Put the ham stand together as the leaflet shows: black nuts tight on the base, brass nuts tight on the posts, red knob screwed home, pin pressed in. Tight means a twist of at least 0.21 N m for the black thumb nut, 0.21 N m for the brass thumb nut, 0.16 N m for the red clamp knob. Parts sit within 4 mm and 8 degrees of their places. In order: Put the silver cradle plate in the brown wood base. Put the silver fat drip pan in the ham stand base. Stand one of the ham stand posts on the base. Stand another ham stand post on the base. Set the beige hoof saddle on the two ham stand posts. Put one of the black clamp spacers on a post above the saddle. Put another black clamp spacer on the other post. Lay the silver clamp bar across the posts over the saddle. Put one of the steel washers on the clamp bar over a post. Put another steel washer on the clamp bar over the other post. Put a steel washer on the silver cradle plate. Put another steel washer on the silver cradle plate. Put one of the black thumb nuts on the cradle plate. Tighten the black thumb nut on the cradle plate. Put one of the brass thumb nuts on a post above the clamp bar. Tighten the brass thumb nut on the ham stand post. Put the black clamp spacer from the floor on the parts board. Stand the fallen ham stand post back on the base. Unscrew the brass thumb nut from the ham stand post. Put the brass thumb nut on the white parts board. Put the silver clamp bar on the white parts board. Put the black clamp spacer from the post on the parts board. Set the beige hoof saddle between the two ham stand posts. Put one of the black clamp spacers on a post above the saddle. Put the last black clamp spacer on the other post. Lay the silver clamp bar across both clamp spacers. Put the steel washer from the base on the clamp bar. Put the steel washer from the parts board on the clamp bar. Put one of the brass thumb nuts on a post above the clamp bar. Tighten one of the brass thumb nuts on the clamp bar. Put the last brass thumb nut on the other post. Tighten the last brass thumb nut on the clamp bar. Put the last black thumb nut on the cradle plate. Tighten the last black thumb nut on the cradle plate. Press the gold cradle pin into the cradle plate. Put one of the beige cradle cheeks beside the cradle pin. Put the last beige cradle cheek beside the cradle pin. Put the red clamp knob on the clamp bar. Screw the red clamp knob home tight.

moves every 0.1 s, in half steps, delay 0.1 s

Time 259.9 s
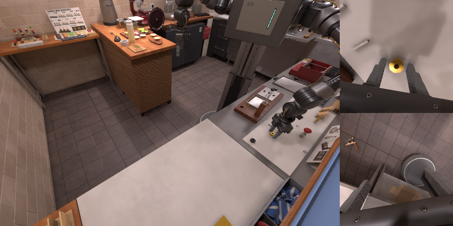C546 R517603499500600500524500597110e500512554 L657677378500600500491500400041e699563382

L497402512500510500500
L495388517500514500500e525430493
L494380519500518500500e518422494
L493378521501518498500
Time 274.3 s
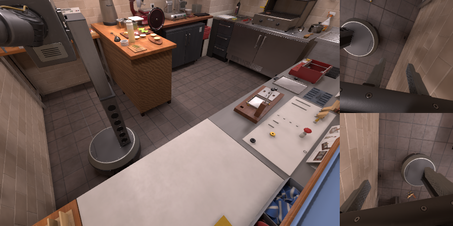C546 R207603482500600500556500583110e210512539 L297604333500600500428500430041e349514308

R500516500e500516500 L499516502e500516500
R499522502e502524501 L499522502e500524500
R500528500e500530500 L500528500e500530500
R500536500e500536500 L501536498e500536500
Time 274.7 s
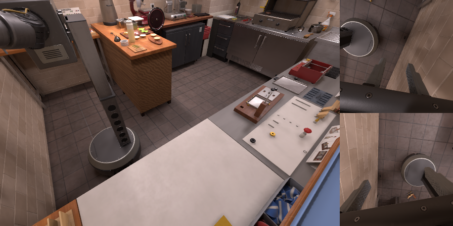C546 R207606482500600500556500583110e210515539 L297607333500600500428500430041e349517308

R503544499e500542500 L501544498e500542500
R500550500e500548500 L500550500e500548500
R500554500e498552499 L500554500e498552499
R499556502e498554499 L499556502e498554499
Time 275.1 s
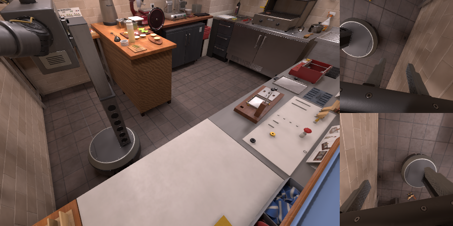C546 R207614482500600500556500583110e210523539 L297615332500600500428500430041e349525308

R500552500e498552499 L500552500e498552499
R500546500e500546500 L500548500e500548500
R500546500e500546500 L502548501e500548500
R502548501e500548500 L502548501e500548500
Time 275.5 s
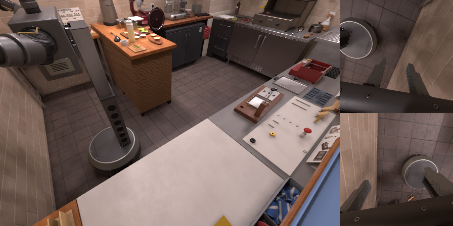C546 R207625482500600500556500583110e210533539 L297625332500600500428500430041e348535308

R502548501e500548500 L500546500e500548500
R500548500e500548500 L500548500e500548500
R500546500e500546500 L500546500e500546500
R500542500e500544500 L500544500e500544500
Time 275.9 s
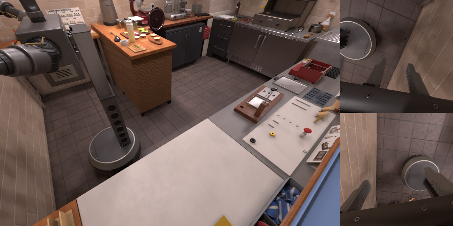C546 R207634482500600500556500583110e210542539 L297635333500600500428500430041e348544308

R502542501e500544500 L500542500e500542500
R500542500e500544500 L502542501e500544500
R500544500e500544500 L500542500e500544500
R500542500e500542500 L500542500e500544500
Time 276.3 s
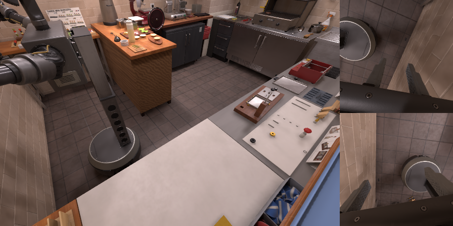C546 R207642482500600500556500583110e210551539 L297643333500600500428500430041e348553308

R500544500e500542500 L500544500e500542500
R500544500e500544500 L500544500e500542500
R500544500e500544500 L500544500e500544500
R502544501e500544500 L500544500e500546500
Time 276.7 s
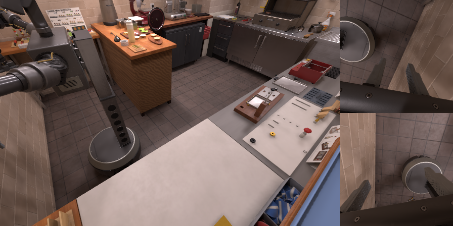C546 R207651482500600500556500583110e210559539 L297652332500600500428500430041e348561308

R500544500e500544500 L500544500e500544500
R500544500e500544500 L500544500e500544500
R500542500e500544500 L500544500e500544500
R500542500e500544500 L500542500e500544500
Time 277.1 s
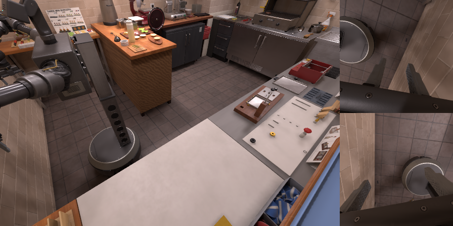C546 R207660482500600500556500583110e210568539 L297660332500600500428500430041e348570308

R500544500e500544500 L502542501e502544501
R500546500e500546500 L502546501e500546500
R502544501e500544500 L500546500e500544500
R502542501e500544500 L500544500e500542500
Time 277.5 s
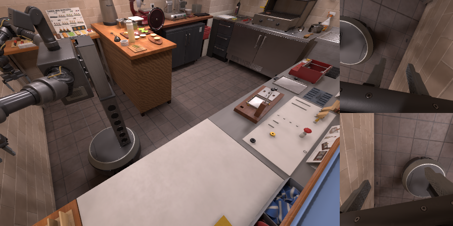C546 R207668482500600500556500583110e210577539 L297669333500600500428500430041e348578308

R500542500e502542501 L500540500e502542501
R500546500e500546500 L500544500e500546500
R500544500e500544500 L500544500e500546500
R500542500e500544500 L500544500e500544500
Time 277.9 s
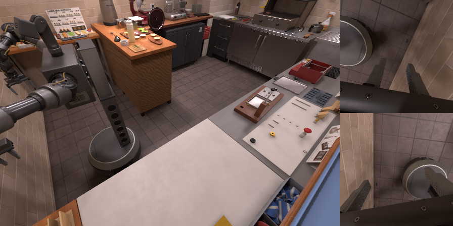C546 R207677482500600500556500583110e210585539 L297677333500600500428500430041e348587308

R500544500e500544500 L500544500e500544500
R500544500e500544500 L502544501e500544500
R499544502e500544500 L500544500e500544500
R500542500e500544500 L500542500e500544500
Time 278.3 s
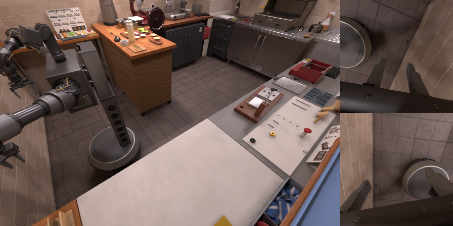C546 R207685482500600500556500583110e210594539 L297686333500600500428500430041e348596308

R500544500e500544500 L500544500e500544500
R500542500e500544500 L500542500e500544500
R500544500e500544500 L500544500e500544500
R500542500e502544501 L500542500e502542501
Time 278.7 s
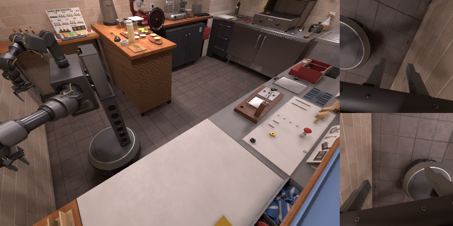C546 R207694482500600500556500583110e210602539 L297695332500600500428500430041e348604308

R502538501e504542502 L502538501e504540502
R500530500e504534502 L500530500e504534502
R500522500e502524501 L500522500e502526501
R500514500e500516500 L500514500e500516500
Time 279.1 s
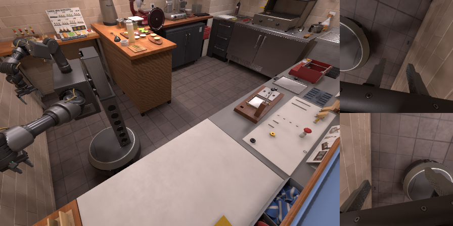C546 R207701482500600500556500583110e210610539 L297702333500600500428500430041e349612308

R500508500
hold
hold
hold
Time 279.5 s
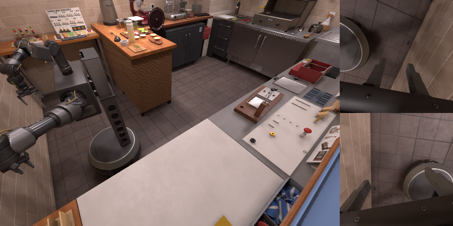C546 R207703482500600500556500583110e210612539 L297704333500600500428500430041e349614308

R500502500 L500502500
R500506500 L500506500
R502512501e500512500 L500512500e500512500
R500520500e502520501 L500520500e500520500
R500526500e502528501 L500528500e502528501
